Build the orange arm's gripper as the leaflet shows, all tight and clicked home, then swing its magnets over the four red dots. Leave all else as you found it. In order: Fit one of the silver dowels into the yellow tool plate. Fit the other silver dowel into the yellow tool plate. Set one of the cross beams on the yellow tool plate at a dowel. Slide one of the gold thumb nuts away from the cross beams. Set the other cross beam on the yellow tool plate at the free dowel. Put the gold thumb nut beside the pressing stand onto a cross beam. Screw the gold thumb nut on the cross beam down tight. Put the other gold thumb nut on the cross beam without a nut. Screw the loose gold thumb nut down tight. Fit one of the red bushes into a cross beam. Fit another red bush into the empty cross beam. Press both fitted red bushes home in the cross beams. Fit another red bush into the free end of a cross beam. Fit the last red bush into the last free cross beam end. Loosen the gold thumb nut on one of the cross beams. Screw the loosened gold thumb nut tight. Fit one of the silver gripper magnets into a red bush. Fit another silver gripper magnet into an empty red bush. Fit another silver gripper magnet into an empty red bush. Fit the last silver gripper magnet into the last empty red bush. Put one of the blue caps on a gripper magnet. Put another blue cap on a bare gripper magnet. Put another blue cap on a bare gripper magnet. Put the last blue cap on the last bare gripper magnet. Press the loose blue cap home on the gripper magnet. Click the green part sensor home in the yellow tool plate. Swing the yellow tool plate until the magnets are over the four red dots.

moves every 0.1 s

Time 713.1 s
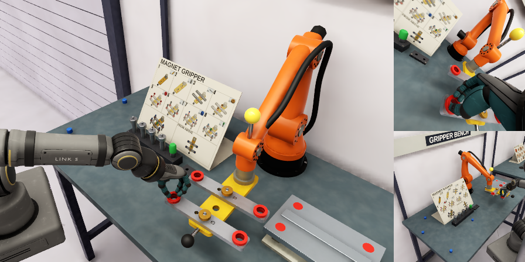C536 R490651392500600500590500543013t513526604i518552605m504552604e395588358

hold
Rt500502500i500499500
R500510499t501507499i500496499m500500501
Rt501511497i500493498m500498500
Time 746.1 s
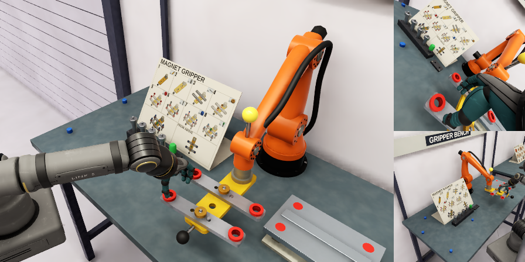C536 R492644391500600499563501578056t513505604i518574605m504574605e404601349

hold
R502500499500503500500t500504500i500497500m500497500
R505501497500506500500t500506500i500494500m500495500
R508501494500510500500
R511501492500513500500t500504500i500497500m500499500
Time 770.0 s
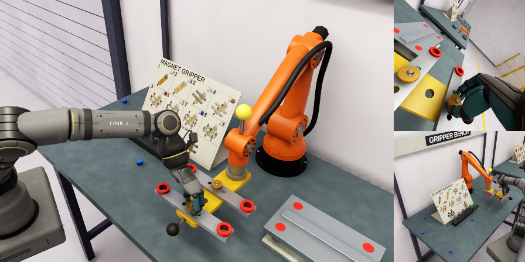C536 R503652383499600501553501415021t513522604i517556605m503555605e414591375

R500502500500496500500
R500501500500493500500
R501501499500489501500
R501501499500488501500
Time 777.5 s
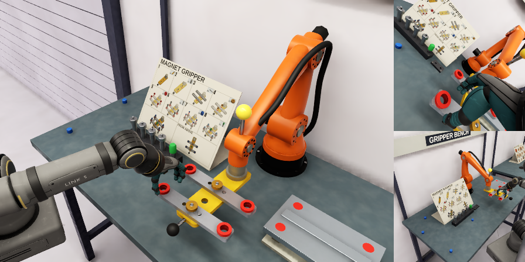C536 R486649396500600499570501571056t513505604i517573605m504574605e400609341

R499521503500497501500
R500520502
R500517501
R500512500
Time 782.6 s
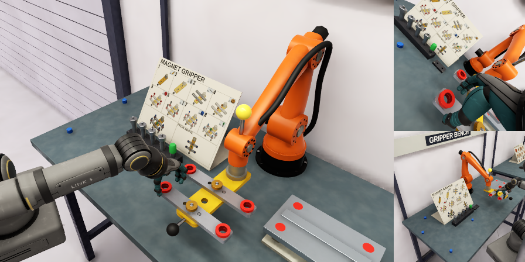C536 R487651398499600499569501572056t513505604i517573605m504574605e402610342

R509485492500509500500
R513491487500513500500
R516496484500517500500
R518498483500518500500
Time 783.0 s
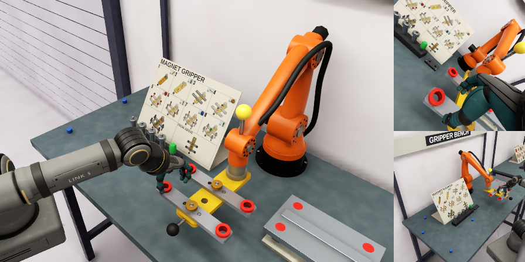C536 R490647394499600499578501563056t513505604i517573605m504574605e402607343

R518499483500519500500
R518500484500519500500
R519500483500519500500
R519500483500519500500
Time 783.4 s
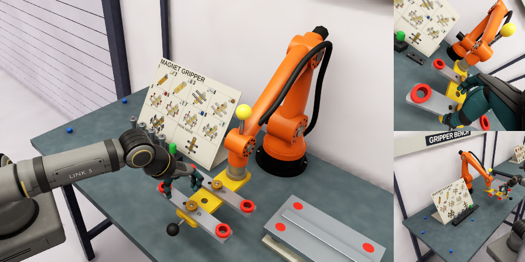C536 R495647390499600499588501547056t513505604i517573605m504574605e402603346

R519500484500519499500
R515503487499515499500
R510505491499510499500
R505507495500505500500
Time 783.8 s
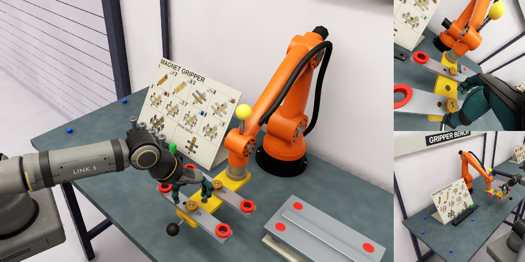C536 R502647384499600499596501528056t513505604i517573605m504574605e404600349

R502507498500502500500
hold
hold
hold
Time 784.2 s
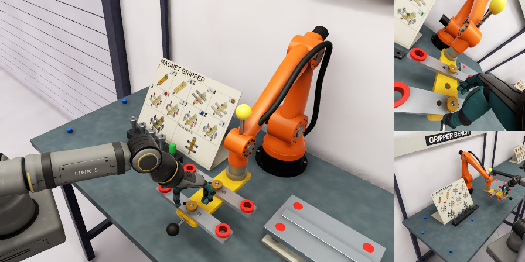C536 R502649384499600499597501526056t513505604i517573605m504574605e404601349

hold
R500502500t500506500i500495500m500495500
R500504500
R501507500m500495500
R501507501t500505500m500499500
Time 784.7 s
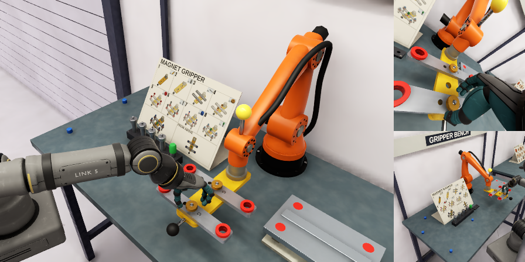C536 R502650384499600499597501526046t513510604i517569605m504569605e404601349

R501505501t500512499i500493500m500497500
Rt500503500i500498500m500499500
R501501500t500497500i501500500
hold
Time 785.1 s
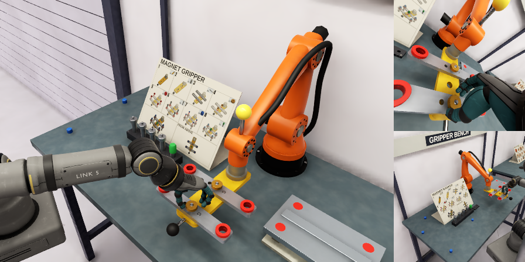C536 R502652384499600499597501526040t513514604i518566605m504567605e404601349

hold
Rt500498500i500501500
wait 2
R499500500t500505500i500495500m500495500
hold
R499501500i500495500
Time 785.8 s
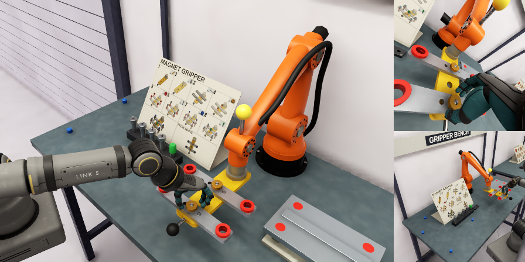C536 R502652384499600499597501526040t513513604i518566605m504566605e404601349

Rt500504500i500495500m500495500
R501502500t500504500i500495500m500496500
Ri500495500m500496500
Rt500503500i500494500m500495500
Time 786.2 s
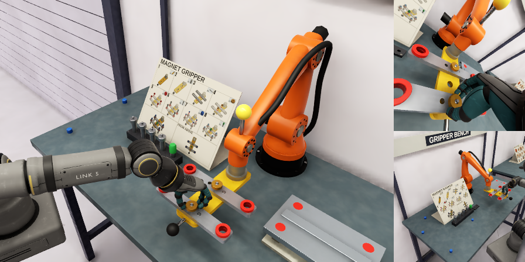C536 R502652384499600499597501526029t513518604i518559605m504559605e404601349

R500500501t500504500i500494500
Rt500499500i500494500m500496500
Ri500499500m500495500
Rt500504500i500496499m500499500
Rt500512498i499492497m500498499
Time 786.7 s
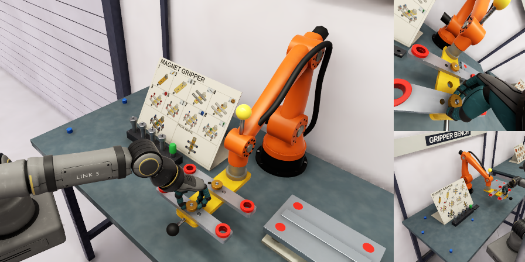C536 R502652384499600499597501526025t513518604i518555606m504555606e404601349

R500500500500502500500t501520495i499487495m500495497
R500500499500505500500t501517496i499488496
R500500499500510500500t501517495i499487496m500493498
R500500499500515500500t501518495i499486496
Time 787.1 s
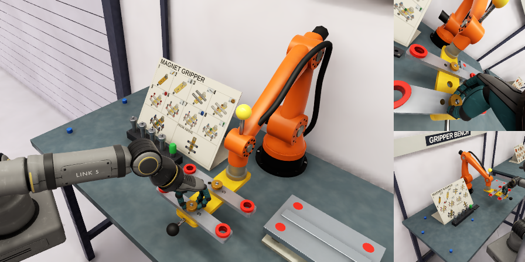C536 R502652384499600500597501523021t513520604i518554605m503555605e404600350

R500500499500519500500t501521494i499485495m500493498
R500501499500521500500t502523493i499483494m500492497e498483518
R500501498500522500500t502523492
R500501498500522500500t502523492m501491497
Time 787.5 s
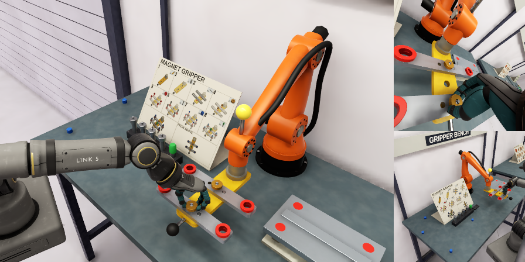C536 R502652384499600500600501499020t513521604i518554606m503555605e403594355

R501500498499522500500
R500500498499522500500
R500500498500522500500
R500500498500522500500
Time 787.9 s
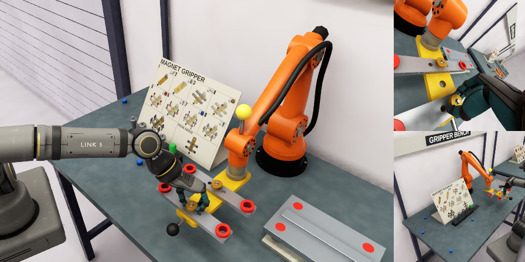C536 R503652384499600500597501475020t513521604i518554606m504555605e404590362

R500500498500522500500
R500500498500522501500
R500500498500521501500
R499500499499517500500
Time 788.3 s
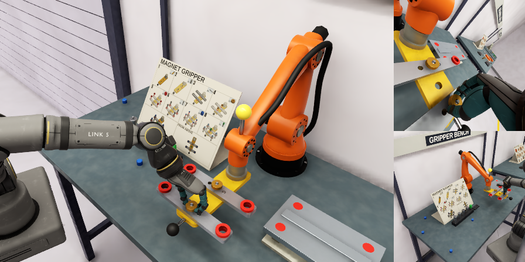C536 R503652384499600501588501452020t513521604i518554606m504555605e406588368

R499500499499512500500
hold
hold
hold
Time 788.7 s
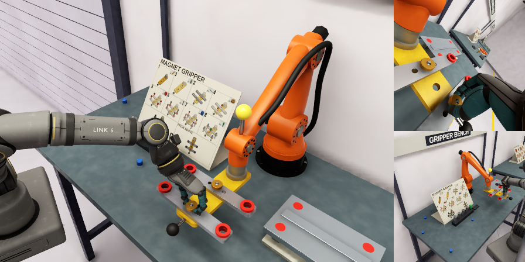C536 R503652384499600500582501443020t514521604i518554606m504555605e407588370

R499500499500504500500t501525491i499481493m500491496
R499500499500507500500t501527490i499480492m500490496
R499500499500512500500t501528489
R498500498500516501500
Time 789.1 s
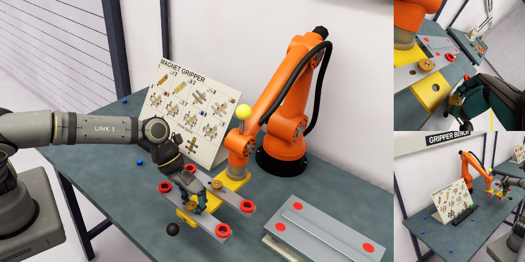C536 R503652384499600500579501438020t513521604i518553606m503555605e408588370

R498500498500518501500
R498500498500519501500
R498500498500517500500
R498500498500513500500
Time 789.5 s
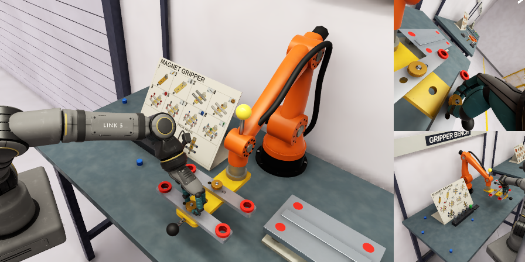C536 R503652384499600501566501425020t513522604i518553606m503555605e412590373

R498500498500508500500
hold
hold
hold
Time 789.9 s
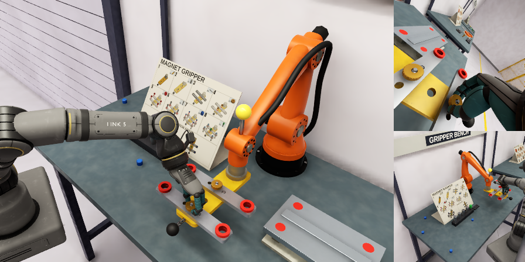C536 R503652384500600501559501420020t513521604i518553606m503555605e413590374

R498500499500503501500
R498500499500506501500
R499500499500510501500
R499499499500512500500
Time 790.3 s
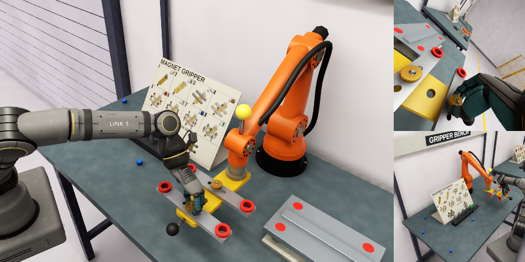C536 R503652384499600501554502416020t512521604i518553606m503555605e414591374

R498500499500512500500
R498500499500510500500
hold
hold
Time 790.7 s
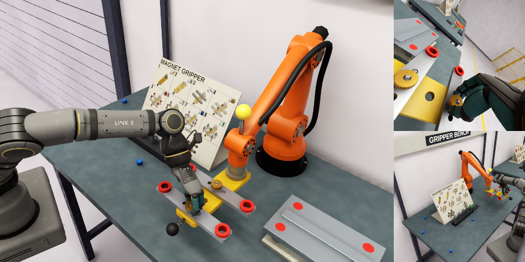C536 R503652384500600501545501411020t511522604i519553605m503555605e416592376

Rt505528489
hold
hold
Rt502515496i499490497m500494498
Rt499500500i500499500m500499500
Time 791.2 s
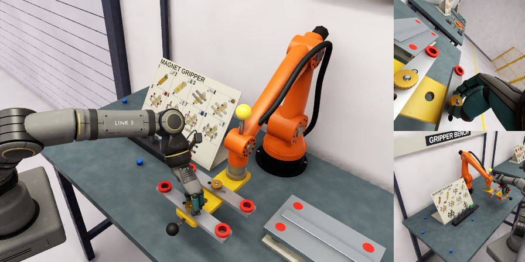C536 R503652384500600501545501411021t511521604i519553606m503555605e417592376

Rt500499500i500501500m500501500
R498500499t500499500i500502500m500502500
Rt500499500i500502500m500502500
Rt499498500i500502500m500503500
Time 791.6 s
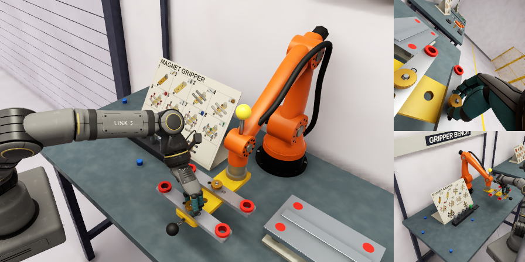C536 R503652383499600501544501410026t511518605i519556606m503558606e416592376

Rt500493499i499510499m500508499
Rt501489500i499514499m500510500
Rt501493500i499511499m500508500
Rt501497500i499505500
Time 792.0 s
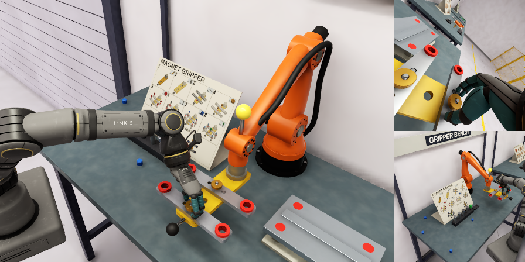C536 R503652383499600501544501410045t512510605i518569605m503567605e416592376

Rt501501500
Ri500499500
hold
Ri500499500
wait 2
R500500500500498500500
R500500500499494500500
R500500500499489500500
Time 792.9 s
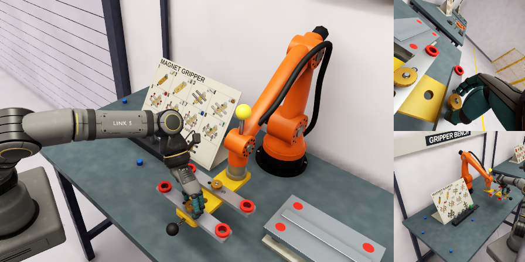C536 R503652383499600501546501411044t513511604i518568605m503568605e416592375

R500499501500485500500
R500499501500482500500
R500499501500479500500
R500499501500478500500
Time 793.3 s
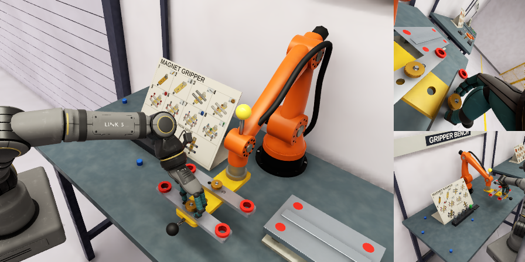C536 R503652384499600500565501424044t513511604i518568605m503568605e412590373

R500499501500477500500
R500499501501477500500
R501499500500477500500
R501499500500477500500
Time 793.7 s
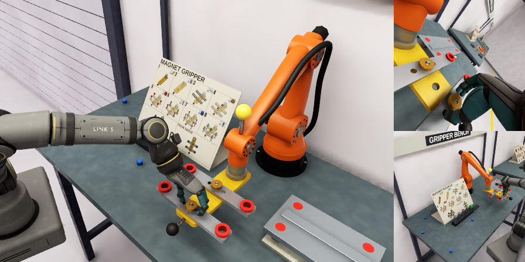C536 R502652384499600500583501444044t513511604i518568605m503568605e408588369

R501499500500478500500
R500499501501480500500
R500499500501483500500
R500499500500488500500
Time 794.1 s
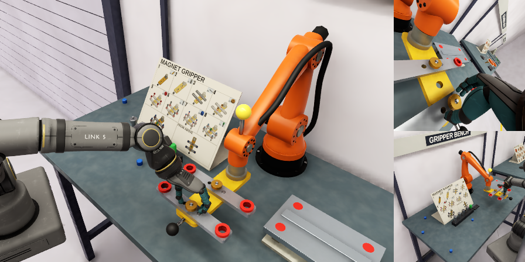C536 R502652384499600500593501464044t513511604i518568605m503568605e405589365

R500499500500492500500
R500500501500495500500
hold
hold
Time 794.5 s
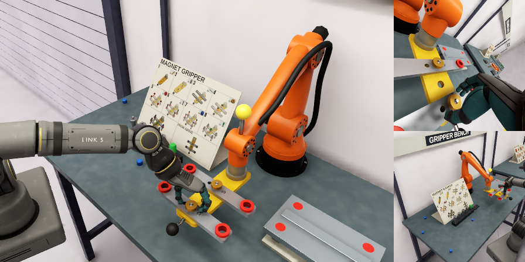C536 R502652384499600500595501470044t513511604i518568605m503568605e404589363

R501500500
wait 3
Rt500505500i500495500m500495500
hold
R500501500t500505500i500495500m500495500
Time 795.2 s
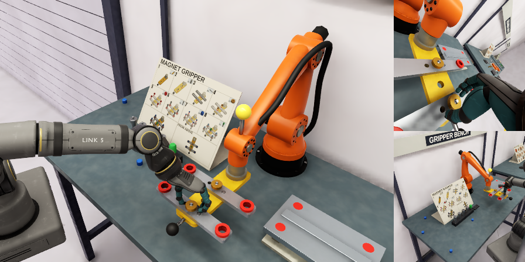C536 R502652384499600500595501469038t513514605i518564605m503564605e404589363

Rt500504500i500495500m500495500
Rt500504500i500495500m500495500
Rt500504500i500495500m500495500
Rt500504500i500495500m500495500
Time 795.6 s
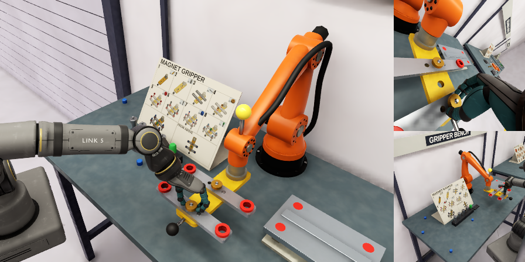C536 R502652384499600500595501469029t513518605i518559605m503559605e404589363

Rt500504500i500495500m500495500
Rt500504500i500499500m500494500
Rt500506499i500496499m500498499
Rt501518495i499488496m500494497
Rt503528489i499481493m501491495
Rt502522492i499486495m501492496
R501500500t502523492i500484495m501491497
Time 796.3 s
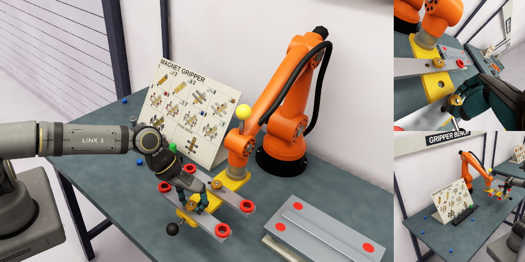C536 R502652384499600500595501470021t513522604i518555605m504556605e404589363

Rm500490497
R501500500t502524492i499484495
R501501500500502500500t502525491
R501501500500506500500
R501501500500510500500t502526490i499484494m501490496
R500501500500512501500t503529488i499482493m501489495
